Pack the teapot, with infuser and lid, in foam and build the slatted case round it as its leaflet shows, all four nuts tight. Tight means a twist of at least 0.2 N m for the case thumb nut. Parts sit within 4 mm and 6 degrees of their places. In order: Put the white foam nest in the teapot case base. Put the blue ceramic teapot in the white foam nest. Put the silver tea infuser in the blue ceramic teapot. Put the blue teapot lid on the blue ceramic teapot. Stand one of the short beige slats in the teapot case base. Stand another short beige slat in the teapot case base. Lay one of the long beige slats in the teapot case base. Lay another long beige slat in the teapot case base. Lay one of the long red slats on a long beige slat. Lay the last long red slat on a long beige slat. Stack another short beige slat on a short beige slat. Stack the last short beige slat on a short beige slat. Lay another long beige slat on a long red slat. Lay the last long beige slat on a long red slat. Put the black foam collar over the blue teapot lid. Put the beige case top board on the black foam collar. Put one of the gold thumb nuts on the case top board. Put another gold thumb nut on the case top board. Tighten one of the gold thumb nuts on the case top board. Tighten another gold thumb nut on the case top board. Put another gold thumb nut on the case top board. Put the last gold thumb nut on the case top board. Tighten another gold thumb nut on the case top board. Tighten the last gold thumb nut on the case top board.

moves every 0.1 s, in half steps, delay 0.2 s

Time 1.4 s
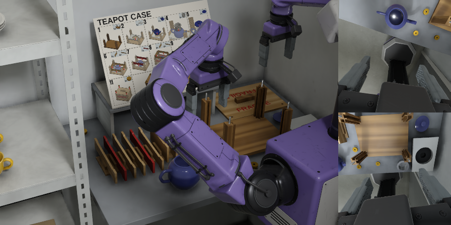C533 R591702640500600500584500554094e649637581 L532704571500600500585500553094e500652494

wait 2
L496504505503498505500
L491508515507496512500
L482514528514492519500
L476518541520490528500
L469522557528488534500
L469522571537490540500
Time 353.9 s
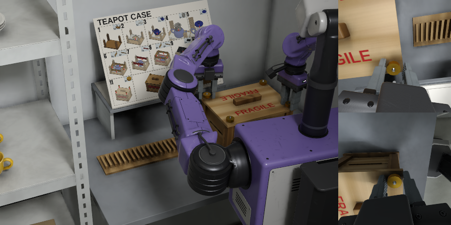C533 R606744639500600500562500422034e638642578 L538743653500600500402500483034e512688573

R500500500500358500500 L502500499500356500500
R501500502500364500500 L502500499500364500500
R501500502500400500500 L500498500500398500500
R500500500500448500466e527514514 L499498498500448500466
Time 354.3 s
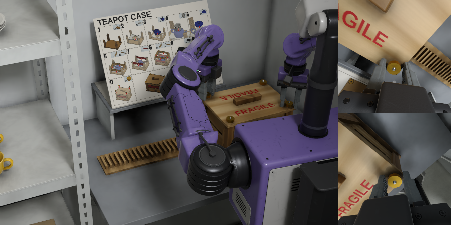C533 R607744639500600500600500497034e652645584 L538743653500600500449500414034e514685573

R500498500500518500500 L499498498500518500500
R497498499500578500500 L499500498500576500500
R500500500500618500500 L499500498500618500500e488520503
R500500500500636500500 L499500498500636500500
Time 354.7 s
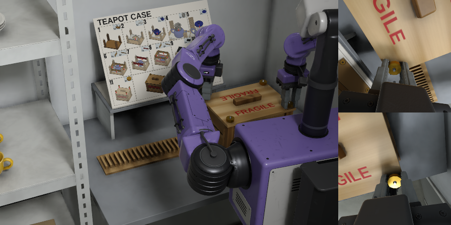C533 R607744639499600500598501522025e653646585 L539743653500600500472500404025e514684573

R500500500502642499500e433478469 L499500498500642500500
R500500500502644499500 L501500497500644500500
R502500499502644499500 L499500498500644500500
R501500497500644500500 L499500498500644500500
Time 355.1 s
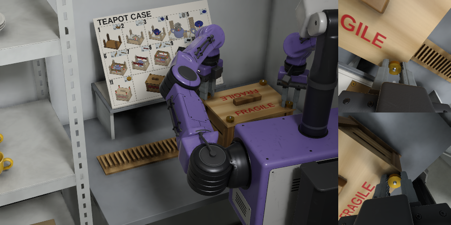C533 R606744639499600500588501453025e643643580 L539743653500600501417500445024e513687573

R501500497500644500500 L499500498500644500500e493522504
R501500497500636500500 L499500498500636500500
R501500497499600498500 L499500498500600500500
R501500497499558498500 L499500498500560500500
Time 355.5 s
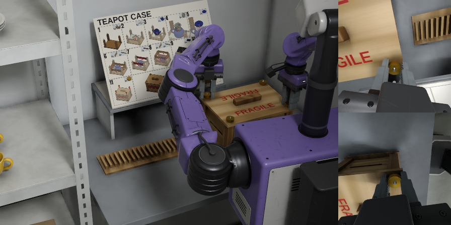C533 R606744639499600500531501405025e632641575 L538743653500600500402500518024e511690573

hold
hold
hold
hold
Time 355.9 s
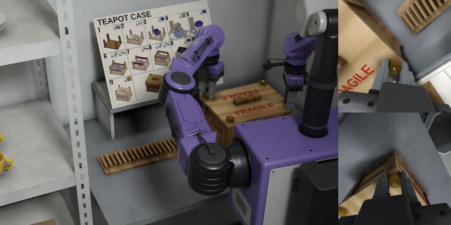C533 R605744639500600500497500400025e628641574 L538743653500600500414500551024e511691573

R501500497500456500514 L499500498500456500514
R501500497500414500509e545500519 L499500498500414500510e503494501
R499500498500376500500 L499500498500376500500
R500500500500362500500 L502500499500362500500
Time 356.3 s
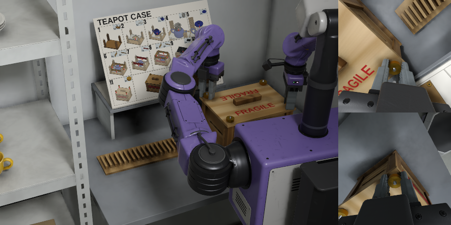C533 R605744639500600500505500400039e630641574 L538743653500600500410500544038e511690573

R501500502500358500500 L502500499500358500500
R501500502500358500500e572512533 L502500499500358500500
R500498500502358499500 L500500500500358500500
R500500500500356500500 L500498500500356500500e509486499
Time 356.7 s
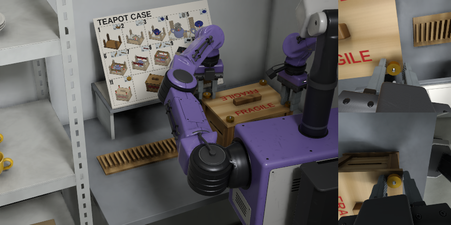C533 R606744638500600500570500428034e641642579 L538743653500600501404500473034e512687573

R500500500500356500500 L500498500500356500500
R500500500500364500500 L499498498500364500500
R501498502500400500500e550522523 L499500498499400498500
R500498500500448500466 L499500498499448498466
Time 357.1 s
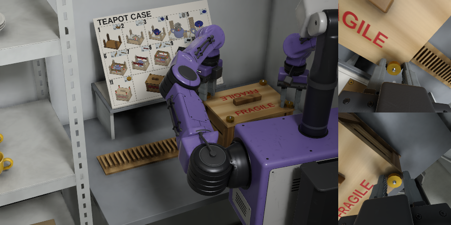C533 R607744639500600500600500497034e652645584 L539743653500600501449500414034e513685573

R500498500500518500500 L500500500500518500500
R498500501500578500500 L500500500500576500500
R498500501500618500500e444476474 L500500500500618500500
R498500501500636500500 L500500500500636500500
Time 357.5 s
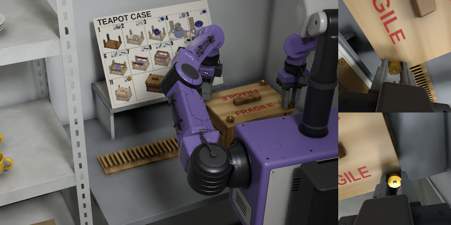C533 R607744639500600500598501522025e653646585 L539743653500600500472500404026e514684573

R500500500502642499500 L500500500500642500500
R500500500502644499500e430482468 L500500500500642500500e490524504
R500500500502644499500 L500500500500642500500
R500500500500644500500 L500500500500642500500
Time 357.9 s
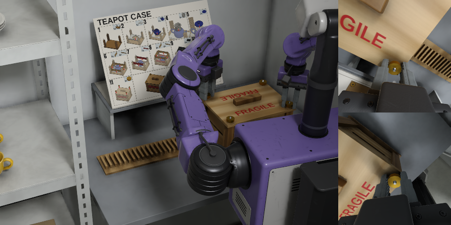C533 R606744639499600500588501453025e643642580 L538743653500600500417500445026e513687573

R500500500500644500500 L500500500500642500500
R501500502500636500500 L500500500500636500500
R501500502499600498500 L500500500500600500500
R501500502501558497500 L500500500500560500500
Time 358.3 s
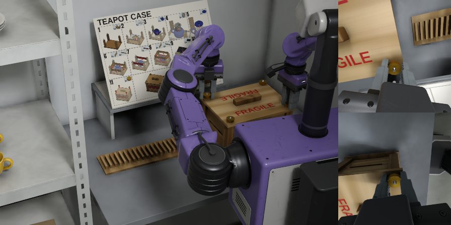C533 R606744639499600500531500405024e632641575 L538743653500600500402500518026e512690573

hold
hold
R502500499500502500500
hold
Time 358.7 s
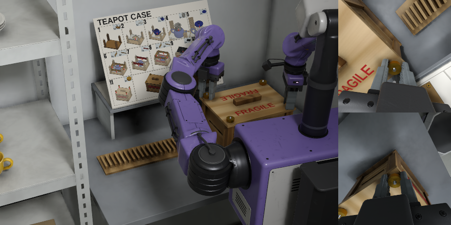C533 R605744639500600500497500400024e628642574 L538743653500600500413500550026e512690574

hold
R502500499500458500515 L500500500500458500515e500500500
R502500499500414500510 L500500500500414500508
R502500499500378500500e564500526 L500500500500378500500
R500500500500362500500 L500498500500364500500
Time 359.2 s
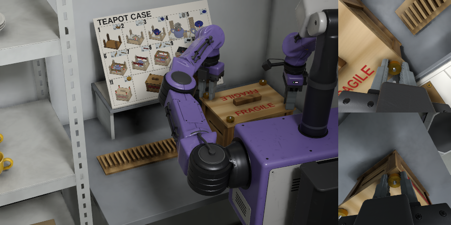C533 R605744639500600500505500400037e630641575 L538743653500600500410500543041e512690573

R500500500500358500500 L500498500500360500500e505482497
R498500501500356500500 L500498500500358500500
R498500501500356500500 L500500500500356500500
R498498501500358500500e571520531 L498500501500356500500
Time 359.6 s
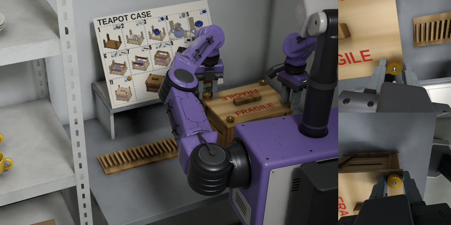C533 R606744639500600500570500428034e641642579 L538743653500600500403500474034e512687573

R502500499500358500500 L498500501500356500500
R502498499500364500500 L500500500500364500500e508486497
R502500499502400499500 L500498500500400500500
R500500500500448500466 L499500498500448500466
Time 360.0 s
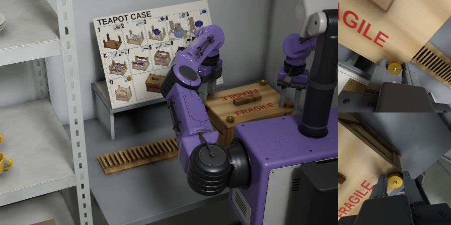C533 R607744639500600500600500497034e652646584 L538743653500600500449500414034e514684573

R498500501500520500500 L499500498500518500500
R500500500500580500500e466484483 L500500500500578500500
R500500500500620500500 L500500500500620500500
R500500500500640500500 L500500500500640500500
